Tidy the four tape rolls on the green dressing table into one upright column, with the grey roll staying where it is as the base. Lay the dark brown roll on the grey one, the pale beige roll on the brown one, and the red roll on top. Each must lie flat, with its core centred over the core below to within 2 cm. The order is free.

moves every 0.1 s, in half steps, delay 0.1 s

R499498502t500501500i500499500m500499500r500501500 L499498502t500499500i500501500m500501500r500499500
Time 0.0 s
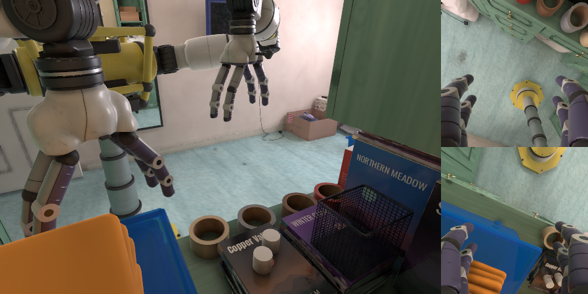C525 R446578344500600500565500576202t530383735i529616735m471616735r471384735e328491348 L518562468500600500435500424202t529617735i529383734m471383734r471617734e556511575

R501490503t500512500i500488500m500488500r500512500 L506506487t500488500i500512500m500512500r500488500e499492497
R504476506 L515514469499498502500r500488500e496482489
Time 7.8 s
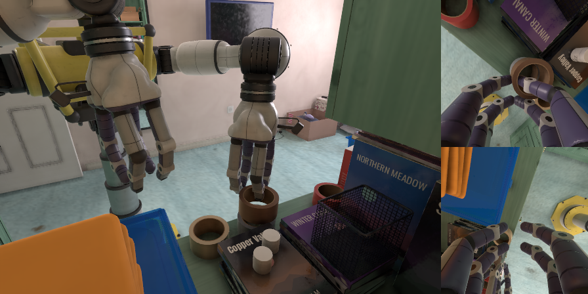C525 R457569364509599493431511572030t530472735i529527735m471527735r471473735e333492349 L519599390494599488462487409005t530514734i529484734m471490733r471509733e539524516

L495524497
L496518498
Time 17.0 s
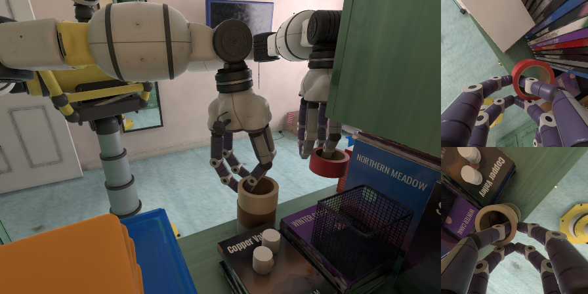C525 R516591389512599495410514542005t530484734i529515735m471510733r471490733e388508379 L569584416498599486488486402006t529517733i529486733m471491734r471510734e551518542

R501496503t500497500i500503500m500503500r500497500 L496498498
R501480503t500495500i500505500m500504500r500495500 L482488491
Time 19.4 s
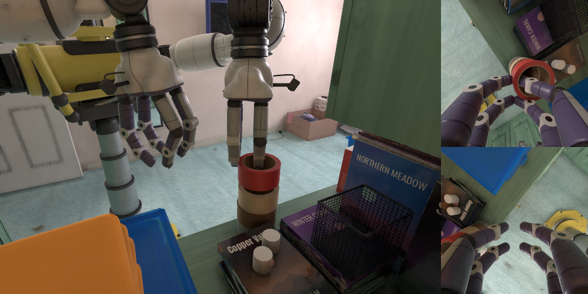C525 R465568385513599495410514542026t530474735i529526735m471525734r471475734e343492353 L516575389499599487487487402006t529517733i529486733m471491734r471510734e537511514

L501520498
L501514498
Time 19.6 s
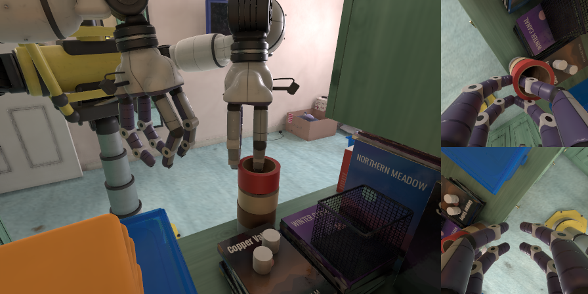C525 R465568385513599495410514542026t530474735i529526735m471525734r471475734e343492353 L516578389499599487487487402006t529517733i529486733m471491734r471510734e537513514

hold
hold
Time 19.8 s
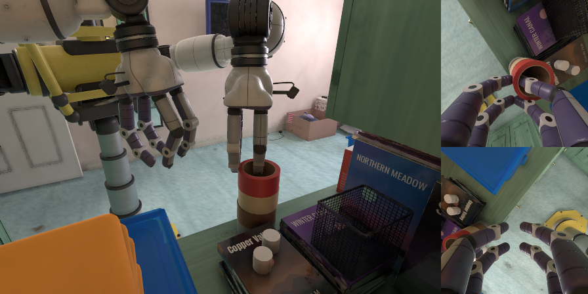C525 R465568384512599495410514542026t530474735i529526735m471525734r471475734e343492353 L516579388499599487487487402006t529517733i529486733m471491734r471510734e537513514

hold
L497500501t500485494i499522490m500524488r500476488
Lt500495498i500508497m500509496r500492496
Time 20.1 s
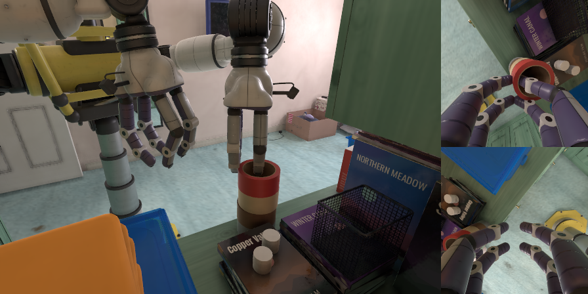C525 R465568385513599495410514542026t530474735i529526735m471525734r471475734e343492353 L516579388499599487487487402006t529517733i529486733m471491734r471510734e537513514

L497500501t500501500i500499500m500499500r500501500
L497496501t500503500i500497500m500497500r500503500
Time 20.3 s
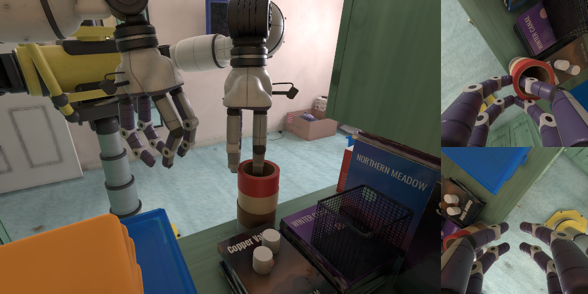C525 R465568385513599495410514542026t530474735i529526735m471525734r471475734e343492353 L515579388499599487488487402007t529518734i529486733m471490735r471511734e537513514

L498482499t500505500i500495500m500495500r500504500
L498462499t500510500i500490500m500486500r500513500e493472497
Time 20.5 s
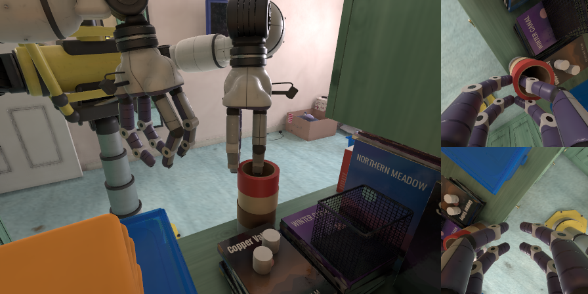C525 R465568384513599495410514542026t530474735i529526735m471525734r471475734e343492353 L515579389499599487488487402011t529520734i529483734m471488735r471512735e537512514

L497438505i500490501r500513500
L497426516t500502501i500494501
